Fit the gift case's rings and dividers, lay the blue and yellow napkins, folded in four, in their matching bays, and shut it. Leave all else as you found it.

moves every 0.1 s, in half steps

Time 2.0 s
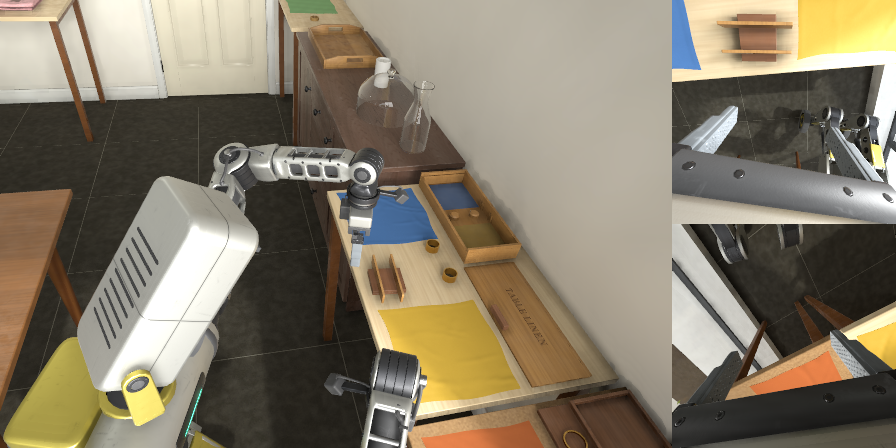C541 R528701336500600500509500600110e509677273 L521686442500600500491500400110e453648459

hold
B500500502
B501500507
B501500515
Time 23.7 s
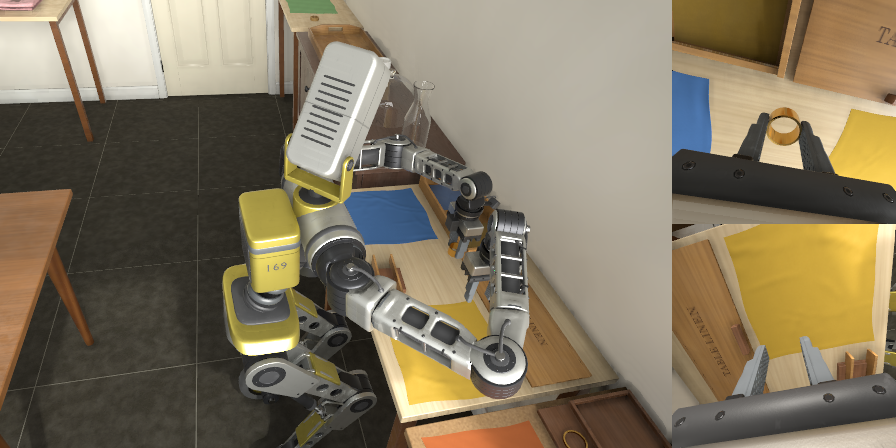C541 R591702421500600500402500480040e575667354 L593718479500600500522500402037e550678535

L519498599
L519498599
L519498599
L519500599
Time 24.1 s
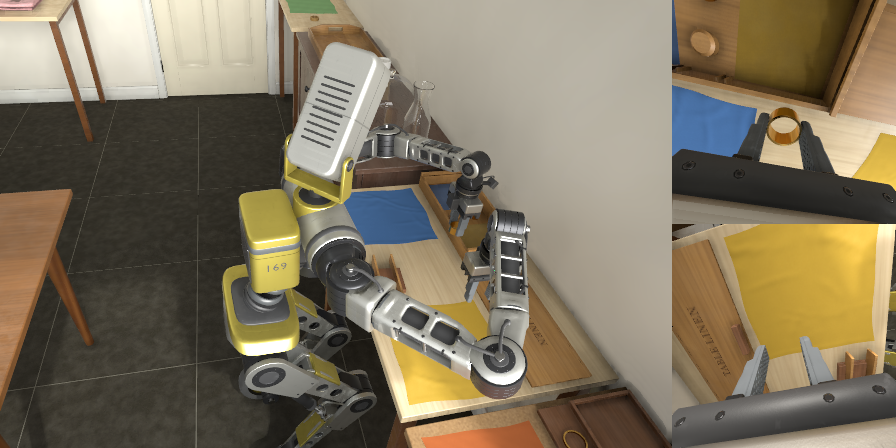C541 R591702421500600500402500480040e575667354 L597717500500600500522500402037e544677547

L519500599
L519500599
L520504597
L522514590
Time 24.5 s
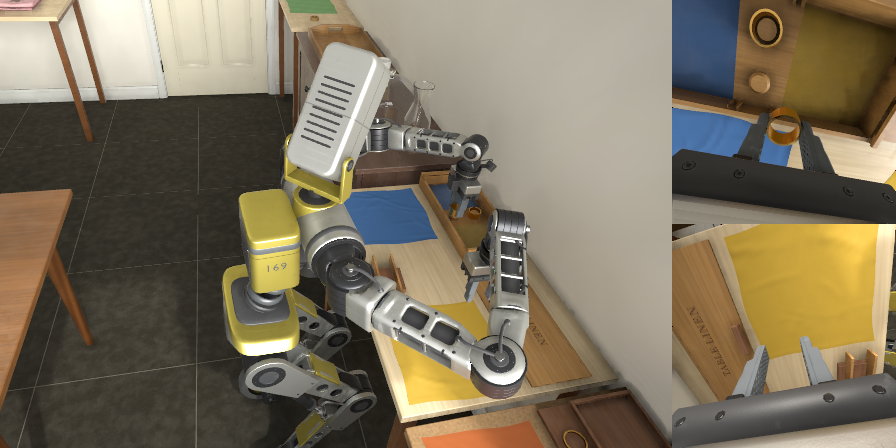C541 R591702421500600500402500480040e575667354 L601717519500600500522500402037e538677554

L522536564e490504509
L521550538
L513536515
hold
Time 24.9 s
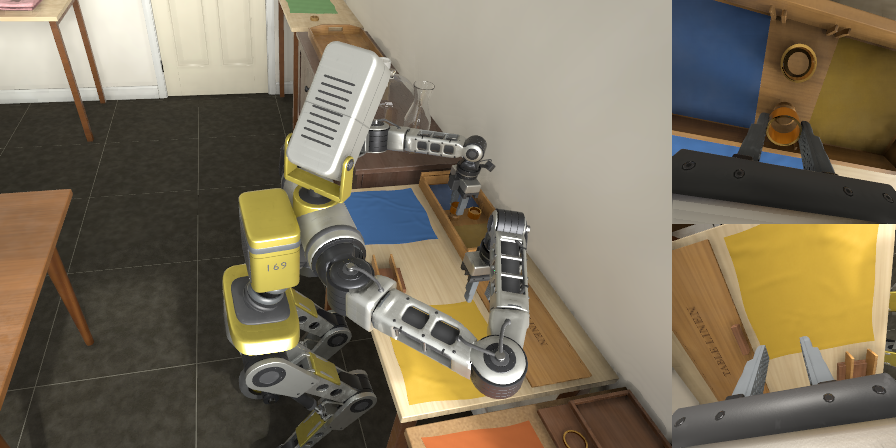C541 R591702422500600500402500480040e575667354 L605726532500600500522500402037e537679554

hold
hold
L500514500
L500528500
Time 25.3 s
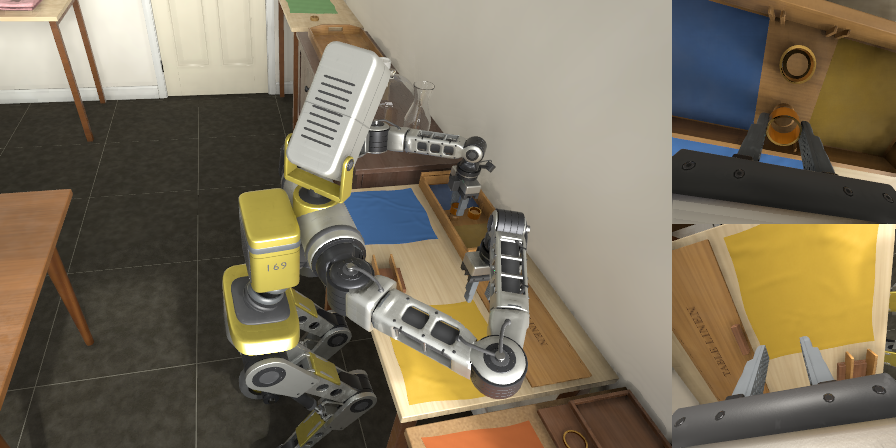C541 R591702421500600500402500480040e575667354 L605727531500600500522500402037e537679554

L500534500
L499526499500500500516
L499516499
hold
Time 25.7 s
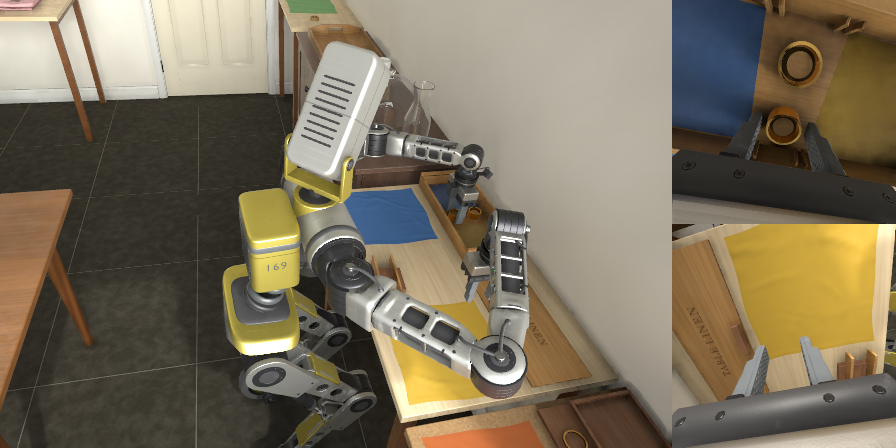C541 R591702421500600500402500480040e575667354 L605732531500600500522500402053e537682554

hold
hold
hold
L499462499500502500500
L495426491500506500500
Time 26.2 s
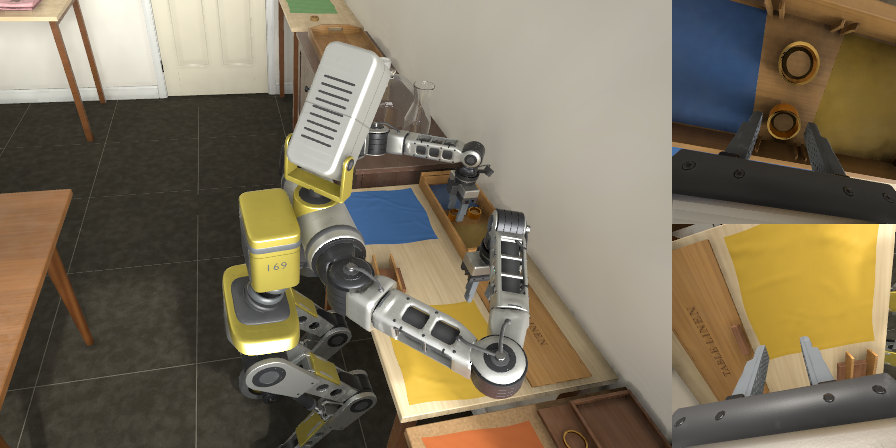C541 R591702422500600500402500480040e575667354 L605727531500600500521500402053e537681554

L480428472501518499500
L466454456500530500500
L459476448500536500500
L459490448500538500496
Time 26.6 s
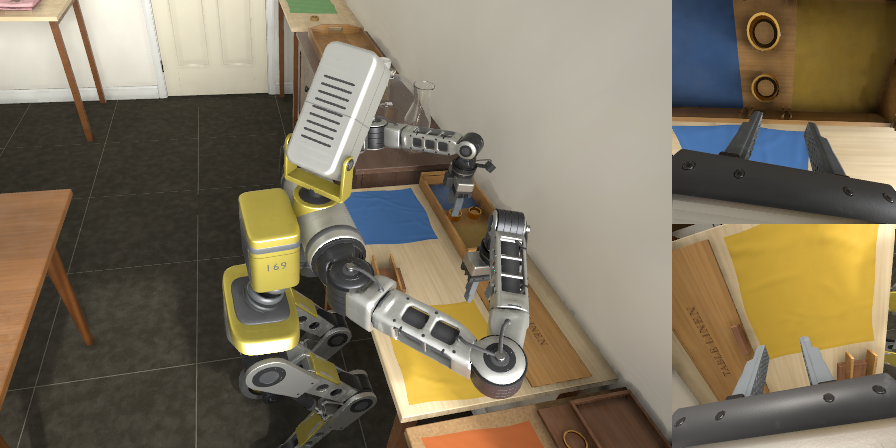C541 R591702421500600500402500480040e575667354 L598718522501600501498501400053e536677556

L459498448499538501500e493500507
L459500448499538501500e496498504
L459500445501538501500e501500499
L459500445501538501500e504502496
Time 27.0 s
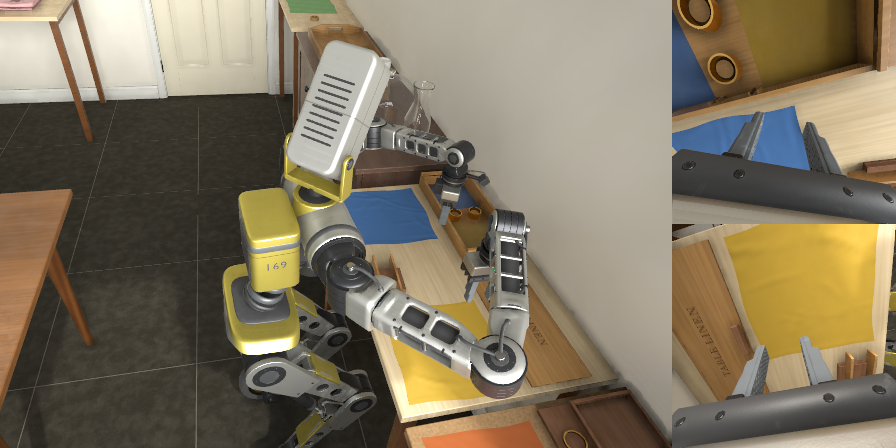C541 R591703421500600500402500480040e575667354 L589718510500600501470501405049e535677557

L459500445499538501500
L459500445499538501496
L459502445500538500500
L459500445500538500500e510486491
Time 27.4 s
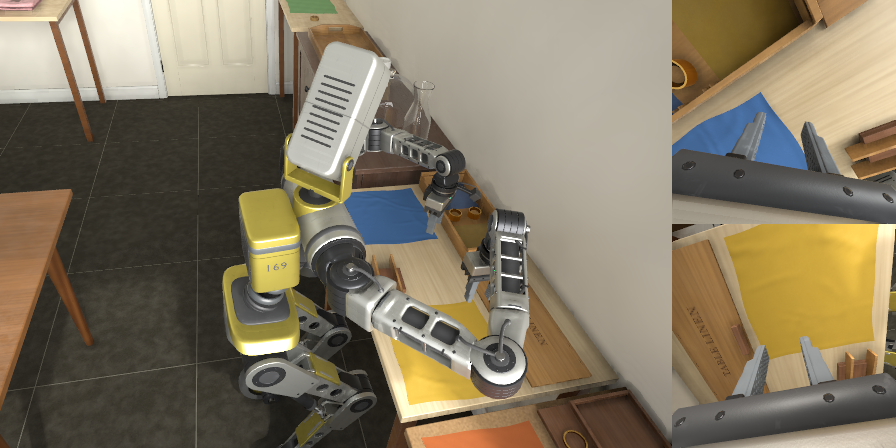C541 R591702421500600500402500480040e575667354 L580718498501600500444501417045e537678555

L461498444499538501500e512476489
L461498444499538501500e515486484
L459498445500538500500e518494478
L458500447500538500496
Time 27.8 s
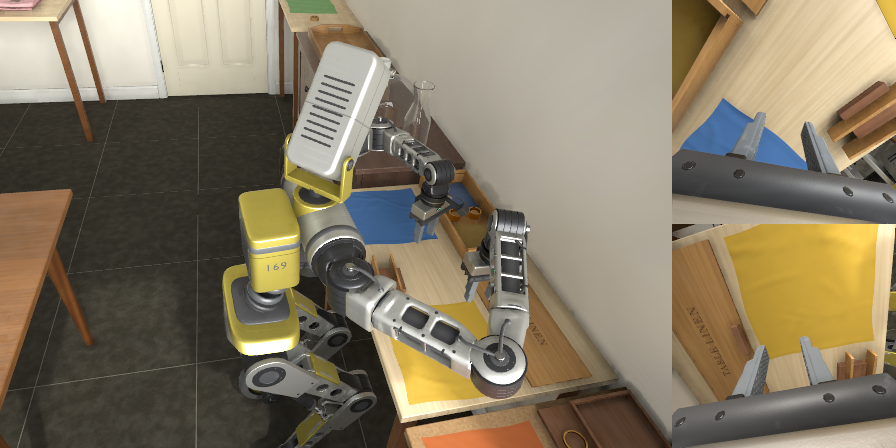C541 R591702421500600500402500480040e575667354 L571718487501600500423501437044e540675552

L459496448500536500500
L460494447499536501500
L459496445499538501500
L459500445500538500500
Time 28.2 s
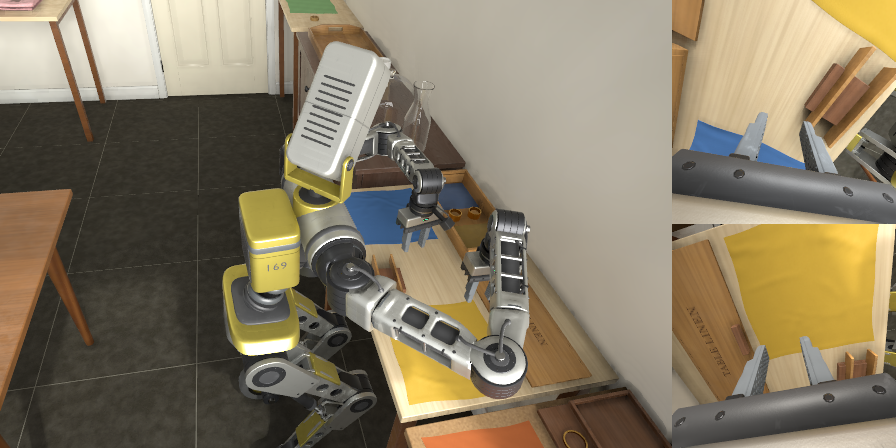C541 R591702421500600500402500480040e575667354 L562717475500600500408500461041e545674545

L458504444500538500500
L458512444500536500497
L459528448500530500507
L466538456500522500500
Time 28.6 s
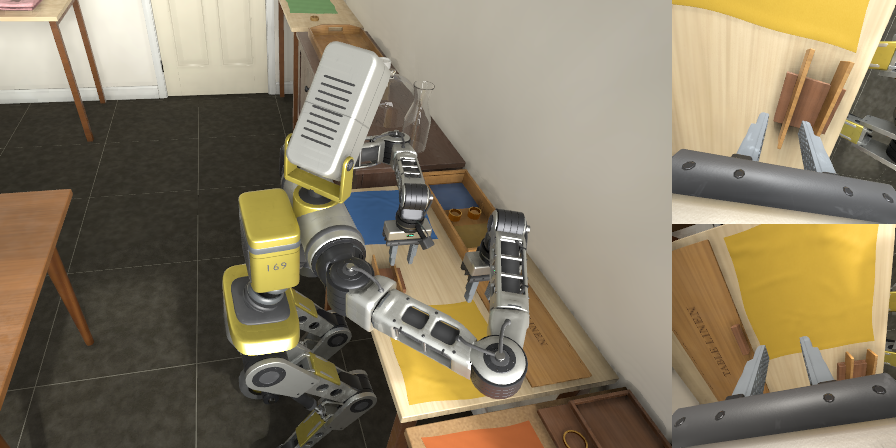C541 R591702421500600500402500480040e575667354 L553721464501600500401501484038e550676536

L480528475
L493510493
L499502499499500501500
L500500500
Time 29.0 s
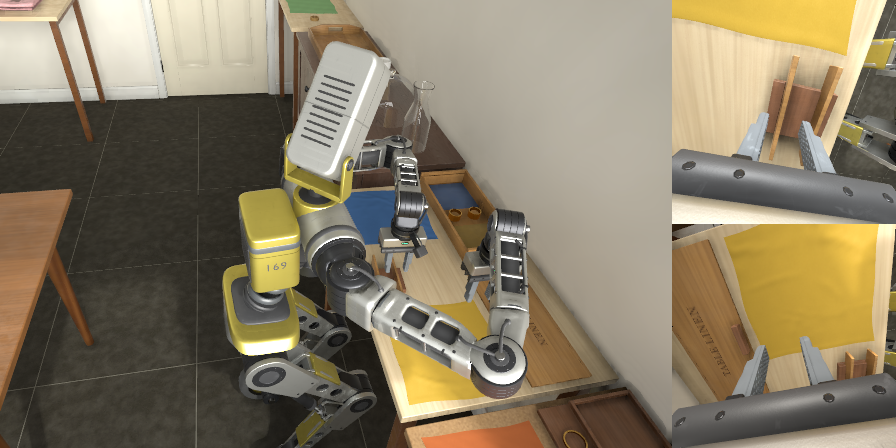C541 R591702421500600500402500480040e575667354 L551724461500600500401500487038e551678533

hold
hold
hold
L503514497
L506528495500500500491
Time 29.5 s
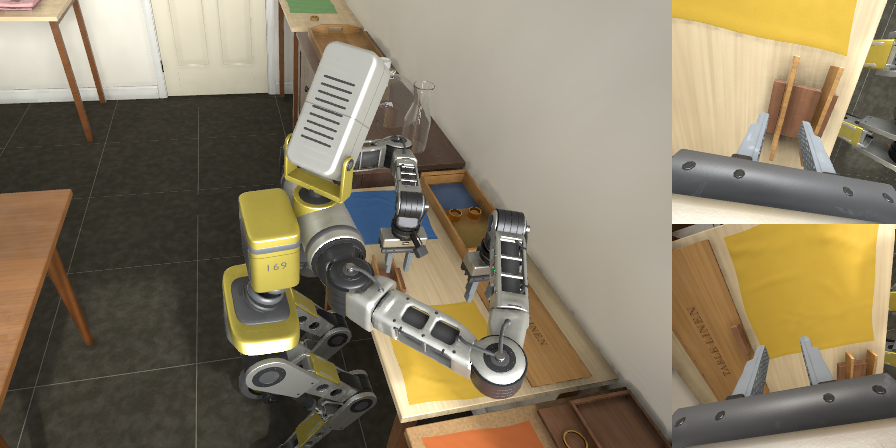C541 R591702421500600500402500480040e575667354 L551725461500600500401500487038e551679533

L504530496
L501524499500500500491
L500518500
L501510501
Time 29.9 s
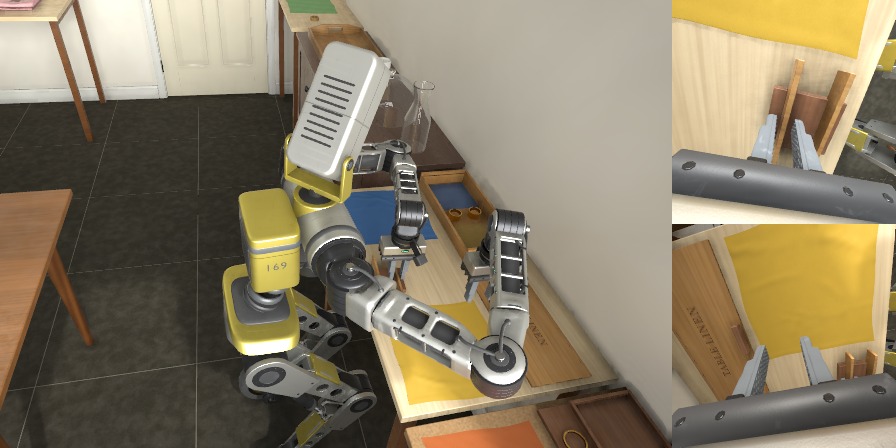C541 R591702421500600500402500480040e575667354 L552730461500600500401500487020e551682533

hold
hold
L500500500500500500480
hold
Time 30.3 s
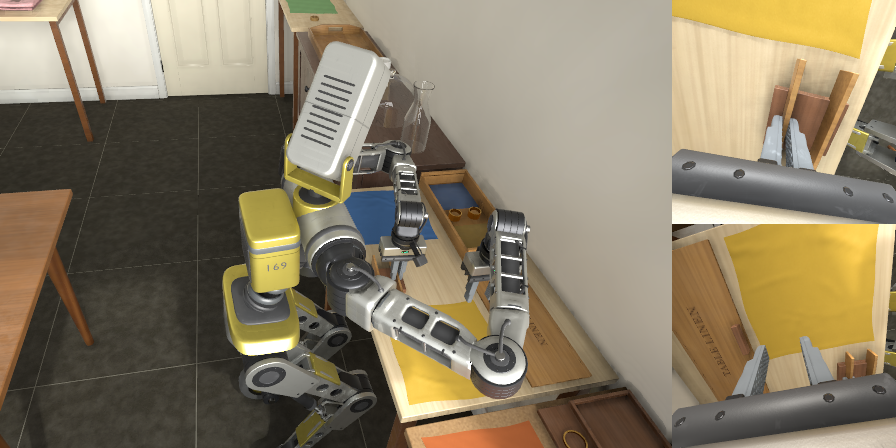C541 R591702421500600500402500480040e575667354 L552730461500600500401500487005e551682533

hold
hold
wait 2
L499470499
L500438500
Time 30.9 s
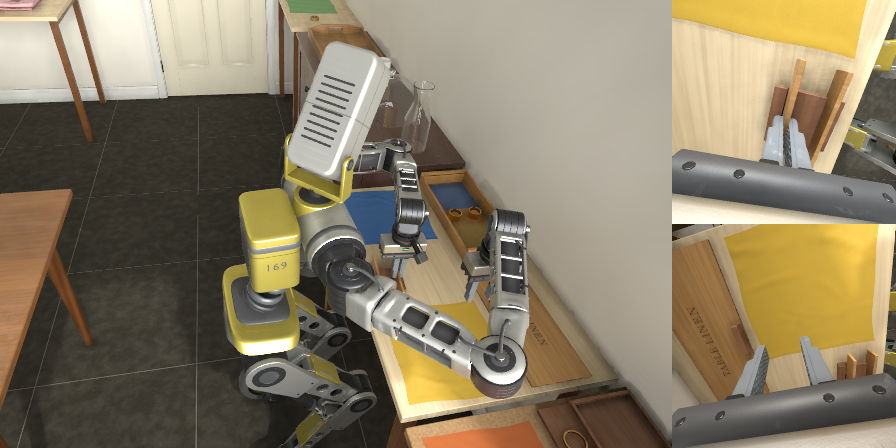C541 R591702421500600500402500480040e575667354 L552726461500600499401500487005e551681533

L508424512501492499500
Re500500500 L520430528500482500500e492442524
L533456546500474500500e481444541
L541484557500468500500e473470551
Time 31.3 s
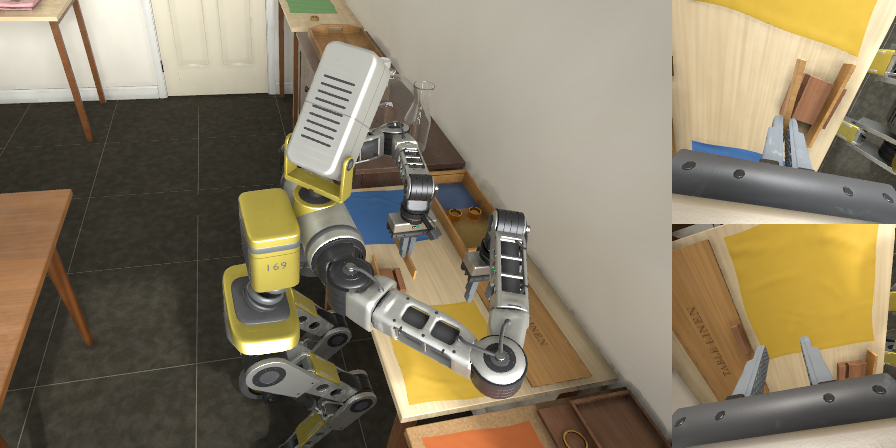C541 R591702421500600500402500480040e575667354 L556714466501600500403501476005e549670538

L546498563500464500500
L548498562500464500500
L546498561500464500500
L545500562500464500500
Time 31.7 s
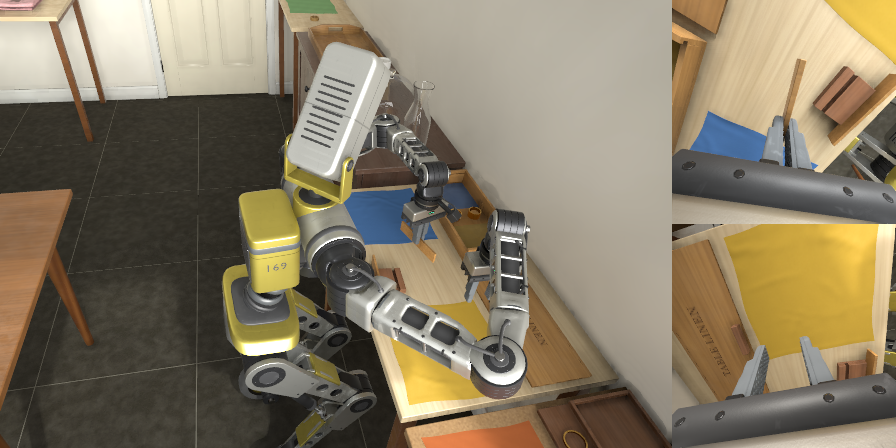C541 R591702421500600500402500480040e575667354 L567714481500600499415500448005e543669548

L545500565500464500500
L545500562503464500500
L546500561503464500500
L545500559501464499500
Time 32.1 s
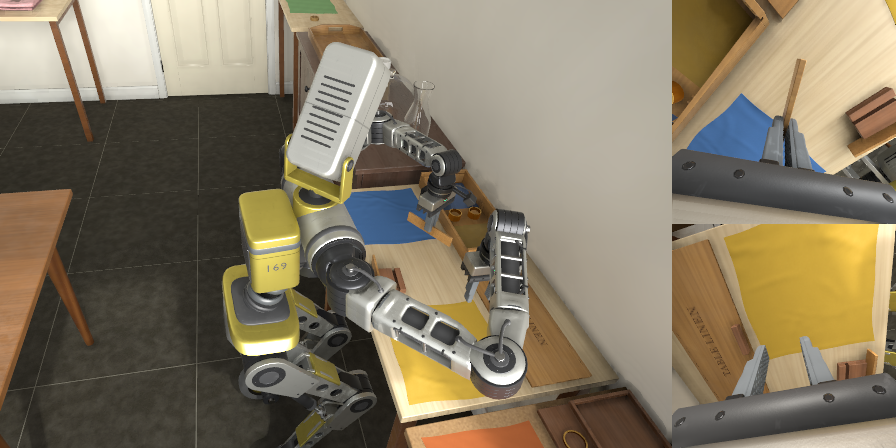C541 R591702421500600500402500480040e575667354 L577714495500600500432500427005e538670554

L542500559499464499500
L544500558500464500500
L545500559500464500500e491492508
L543502560501464499500
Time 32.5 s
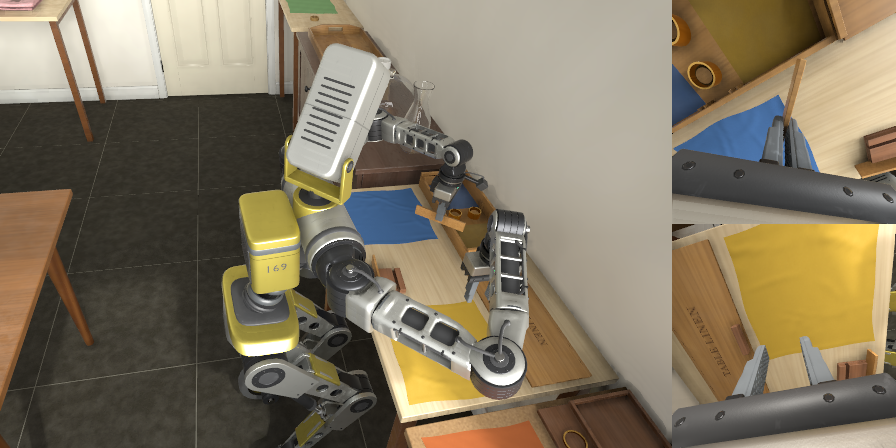C541 R591702421500600500402500480040e575668354 L586714506500600500452500412005e536670557

L543498560501464499500
L542496559500464500500
L542498559500464500500
L545500559501464499500
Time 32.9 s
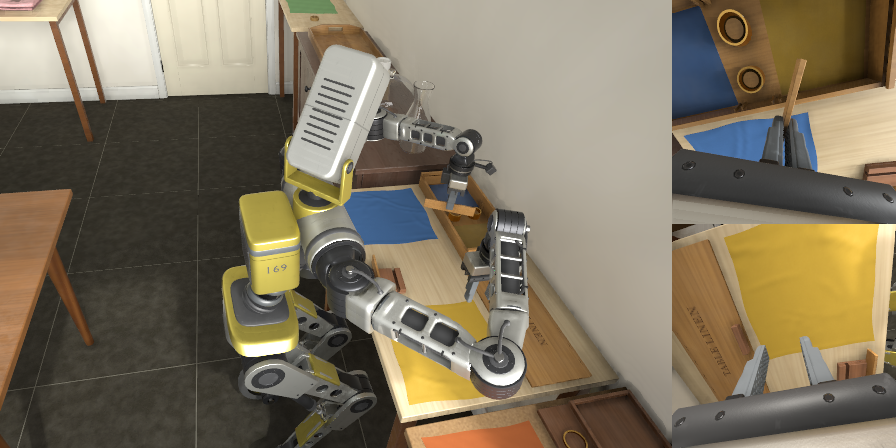C541 R591702421500600500402500480040e575668354 L595714519500600500477500403005e535669557

L545502559501464499500
L543504560501464499500
L542502562500464500500
L543502560500466500500
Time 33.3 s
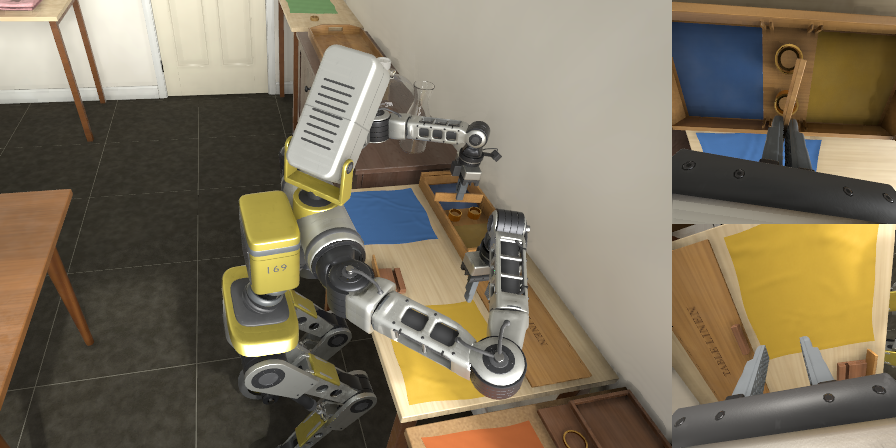C541 R591702421500600500402500480040e575668354 L606714534499600500508500400005e537669555

L543512551501470499500e517496480
L538522539501476499500
L522518521
L507510507
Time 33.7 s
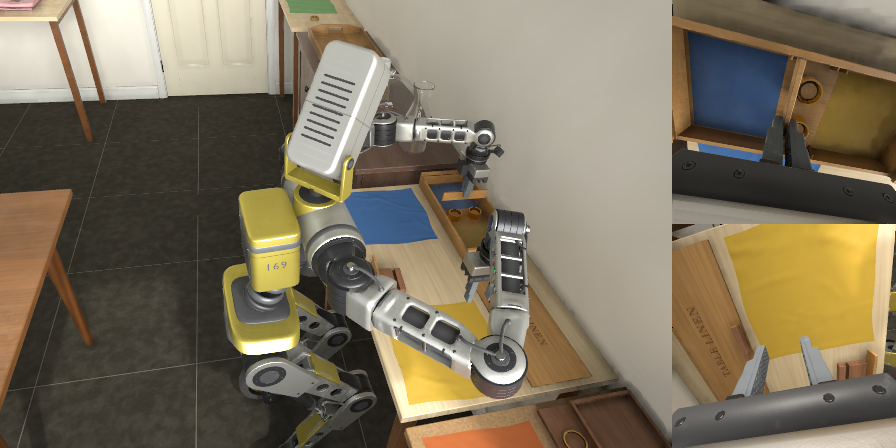C541 R591703421500600500402500480040e575667354 L612718541499600500521500402005e541670550

L501500501501500499500
hold
hold
L501510501
L503520503499498499500
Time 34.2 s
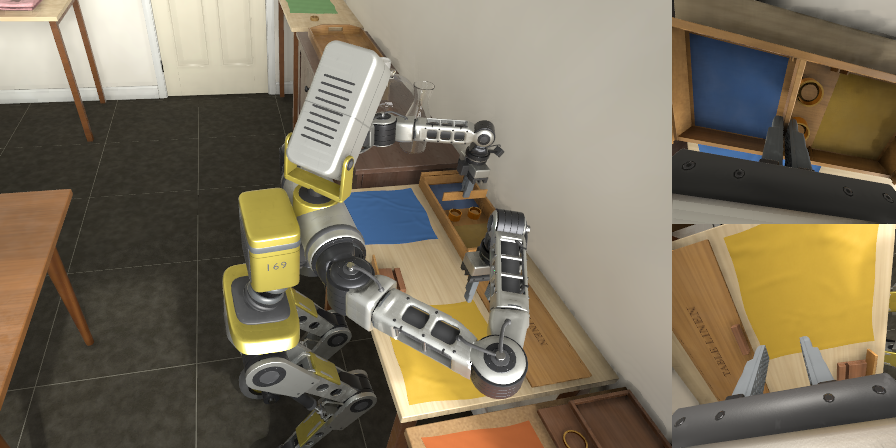C541 R591702421500600500402500480040e575667354 L612718541500600501521501402005e541670551

L501526501
L500524500
L499526501
L500530503
